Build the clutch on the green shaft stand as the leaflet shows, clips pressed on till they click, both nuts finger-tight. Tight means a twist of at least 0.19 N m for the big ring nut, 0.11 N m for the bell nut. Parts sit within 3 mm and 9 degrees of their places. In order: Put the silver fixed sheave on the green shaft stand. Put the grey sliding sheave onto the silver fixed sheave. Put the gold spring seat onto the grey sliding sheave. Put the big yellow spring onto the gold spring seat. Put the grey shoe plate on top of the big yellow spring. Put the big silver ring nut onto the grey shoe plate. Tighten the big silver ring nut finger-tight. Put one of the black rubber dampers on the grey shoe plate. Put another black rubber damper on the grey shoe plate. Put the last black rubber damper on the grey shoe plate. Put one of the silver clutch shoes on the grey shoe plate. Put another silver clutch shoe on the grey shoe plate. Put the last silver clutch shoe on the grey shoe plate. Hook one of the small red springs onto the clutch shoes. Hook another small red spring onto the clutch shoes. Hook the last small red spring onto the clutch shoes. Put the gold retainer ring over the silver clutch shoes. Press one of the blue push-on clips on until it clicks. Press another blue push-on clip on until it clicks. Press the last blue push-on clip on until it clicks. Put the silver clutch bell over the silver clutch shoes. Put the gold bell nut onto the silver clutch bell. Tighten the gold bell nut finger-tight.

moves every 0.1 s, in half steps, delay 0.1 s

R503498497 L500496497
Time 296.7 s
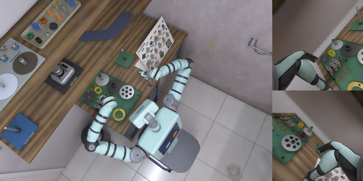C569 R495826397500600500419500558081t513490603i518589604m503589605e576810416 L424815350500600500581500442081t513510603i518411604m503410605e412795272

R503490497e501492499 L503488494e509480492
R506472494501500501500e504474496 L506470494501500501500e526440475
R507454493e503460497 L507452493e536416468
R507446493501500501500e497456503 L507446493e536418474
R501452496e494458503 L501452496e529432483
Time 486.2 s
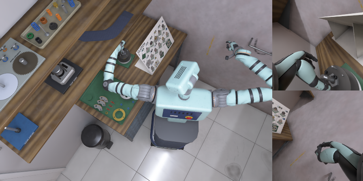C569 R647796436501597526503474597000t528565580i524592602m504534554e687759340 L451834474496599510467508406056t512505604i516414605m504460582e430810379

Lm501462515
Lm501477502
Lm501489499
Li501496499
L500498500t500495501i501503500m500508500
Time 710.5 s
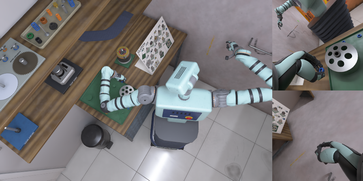C569 R647796436501597526503474597000t528565580i524592602m504534554e687760340 L446858413500600499400500500009t512474604i520451605m505452605e426813344

L509468597503492501500e495492590
L509468597503492501500e499490589
L508468595501492502500e505492590
L509468597503492501500
L509468597503492501500
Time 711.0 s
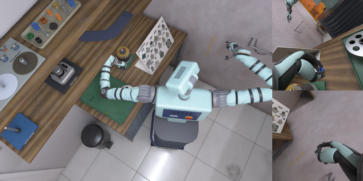C569 R647797436501597526503474597000t528565580i524592602m504534554e687760340 L449850440500600499400500493009t512474604i520451605m505452605e427811369

L508468595503494501500
L510468594503494501500
L511472592503492501500
L509488571
L506506544501496502500
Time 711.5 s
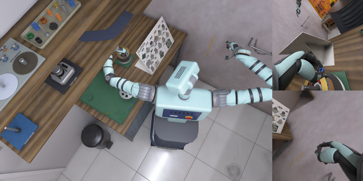C569 R647796436501597526503474597000t528565580i524592602m504534554e687760340 L451844464501600499401501487009t512474604i520451605m505452605e436808393

L503508519
L502502503
hold
hold
hold
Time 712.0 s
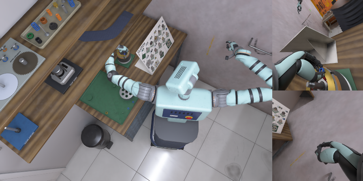C569 R647796436501597526503474597000t528565580i524592602m504534554e687759340 L452845467500600500401500486009t512474604i520451605m505452605e437808396

hold
L503500501503500501500
L504502502
hold
L502498499
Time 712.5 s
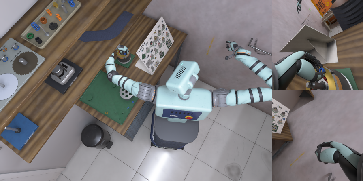C569 R647796436501597526503474597000t528565580i524592602m504534554e687759340 L452846467500600501401500486009t512474604i520451605m505452605e438809396

L502502499
L499506498
hold
L501500497t501495499i499505499
L501500497
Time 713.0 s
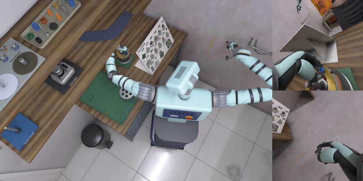C569 R647796436501597526503474597000t528565580i524592602m504534554e687759340 L452846468500600501401500486009t512473604i520451605m505452605e438809396

hold
hold
L499504498
L499508498
L501506497
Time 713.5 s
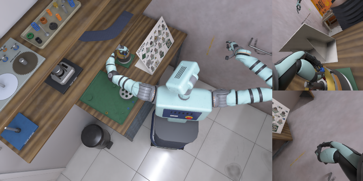C569 R647796436501597526503474597000t528565580i524592602m504534554e687760340 L452847468500600501401500486009t513474604i520451606m505453605e438810396

L499508498
L499512498
L500510500
hold
hold
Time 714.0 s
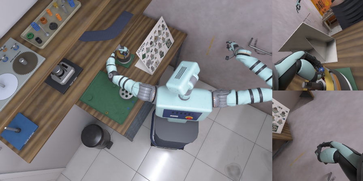C569 R647796436501597526503474596000t528565580i524592602m504534554e687760340 L453848467500600501401500486008t513473604i520452606m505454604e439811396

hold
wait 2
L497504499
L497500499
L497496499
L499492498
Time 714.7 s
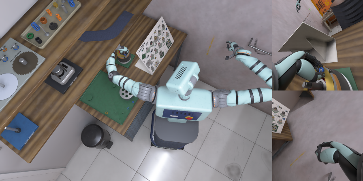C569 R647797436501597526503474597000t528565580i524592602m504534554e687760340 L453848468500600501401500486009t513474604i520452606m505454605e439810396

hold
hold
hold
L499490498t500496500i499504499
L499486498
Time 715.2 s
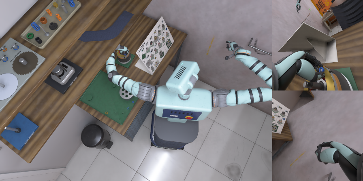C569 R647796436501597526503474597000t528565580i524592602m504534554e687759340 L452848468500600501401500486009t513474604i520451606m505453605e438810396

L499486498t500496499
L501486497i499505498
L501490497
hold
hold
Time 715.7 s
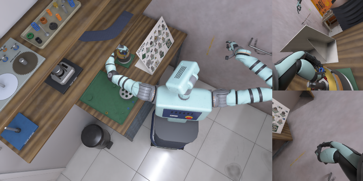C569 R647796436501597526503474597000t528565580i524592602m504534554e687759340 L452845468500600501401500486009t512474605i520452606m505453605e438809396

hold
Lt501494499
L502498496
hold
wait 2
L503496501497500499500
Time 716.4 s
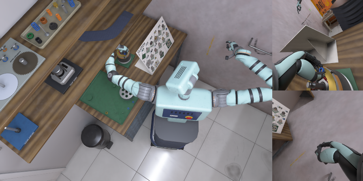C569 R647796436501597526503474597000t528565580i524592602m504534554e687759340 L452845467500600501401500486009t512474605i520451606m505453605e438809396

L506498501
hold
hold
L499500498
L499504498
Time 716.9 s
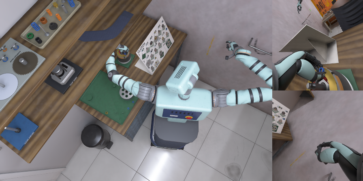C569 R647796436501597526503474597000t528565580i524592602m504534554e687759340 L453846468500600499401500486009t512474605i520451606m505453605e438809397

L501504497
hold
hold
L501502497
L502506499
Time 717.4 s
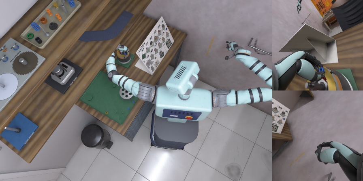C569 R647796436501597526503474597000t528565580i524592602m504534554e687759340 L453847468500600500401500486009t512474605i520451606m505453605e438809396

L502508499
L501506497
L501508497
L499508498
L499508498
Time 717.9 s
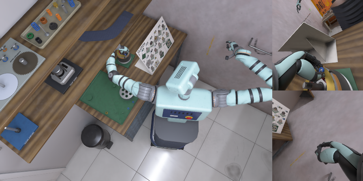C569 R647796436501597526503474597000t528565580i524592602m504534554e687760340 L453848468500600500401500486009t513474605i520451606m505453605e439810397

hold
hold
hold
hold
L499504498
L499498498
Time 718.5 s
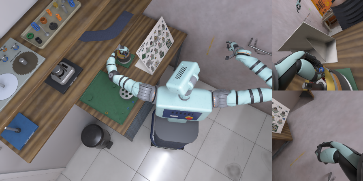C569 R647797436501597526503474597000t528565580i524592602m504534554e687760340 L453848468500600500401500486009t513474605i520451606m505453605e439810397

L499494498
L499490498
hold
hold
L501494497
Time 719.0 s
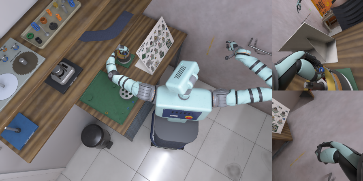C569 R647796436501597526503474597000t528565580i524592602m504534554e687759340 L453847468500600499401500486009t513474605i520451606m505453605e439810397

hold
hold
hold
L501492497
L501488497
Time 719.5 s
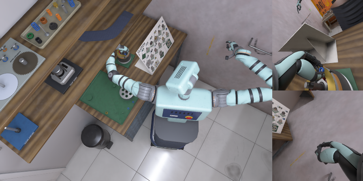C569 R647796436501597526503474597000t528565580i524592602m504534554e687759340 L453847468500600499401500486009t513474605i520451606m505453605e438809396

L501486497
L502486499
L502490499
hold
L501496497
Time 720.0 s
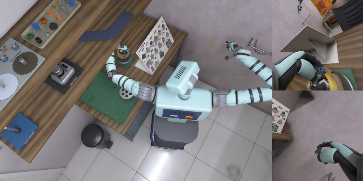C569 R647796436501597526503474597000t528565580i524592602m504534554e687759340 L453845468500600499401500486009t513474605i520451606m505453605e438808397

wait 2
L502502499
L502504499
L502502499
L501500497
L501502497
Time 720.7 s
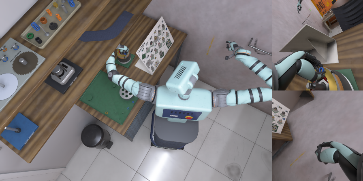C569 R647796436501597526503474597000t528565580i524592602m504534554e687759340 L453846468500600499401500486009t513474605i520451606m505453605e438809397

L501506497
L501504497
hold
hold
L501500497t502486496i498509497m499505498
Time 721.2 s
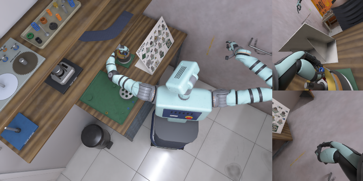C569 R647796436501597526503474597000t528565580i524592602m504534554e687759340 L453847468500600500401500486009t513474605i520451606m505453605e439809397

L501504497t502485495m499505497
Lt500495499i500503499m500501499
Lt500501500i500499500m501498500
Lt500503500i500498500m501498501
Lt500503500i500498500m500497501
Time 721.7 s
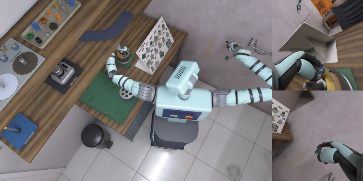C569 R647796436501597526503474597000t528565580i524592602m504534554e687759340 L453848468500600500401500486011t513475605i520450606m505453604e439810396

Lt500503500i500497500m500497500
hold
Lt500499500m500497500
hold
L501494497t500498500m500498501
L501492497
Lm500499500
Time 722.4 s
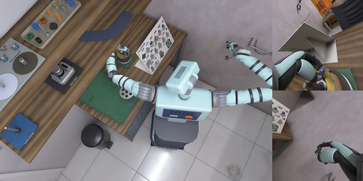C569 R647796436501597526503474597000t528565580i524592602m504534554e687759340 L453848468500600499401500486016t513476605i520447606m505448605e439810396

Lt500499500
hold
Li500500499
hold
hold
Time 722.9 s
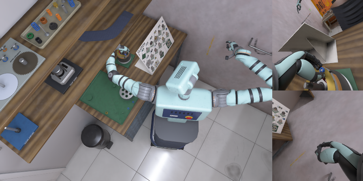C569 R647796436501597526503474597000t528565580i524592602m504534554e687759340 L453848468500600499401500486015t513475605i520447605m505447605e439810396

L502494499
Lt500496499i500502500m500502500
Lt500493499i500504500m500505500
L501496497t500498499
Li500504500m500505500
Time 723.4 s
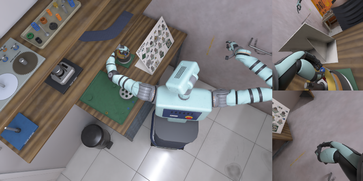C569 R647796436501597526503474597000t528565580i524592602m504534554e687759340 L453847468500600499401500486010t512472605i521449605m505451605e439809397

Li499499500m500505500
Lt501500500m500505500
Li499501500m500500499
Lt501491498i499506499m500502498
Lt501485496i499508498m499504497
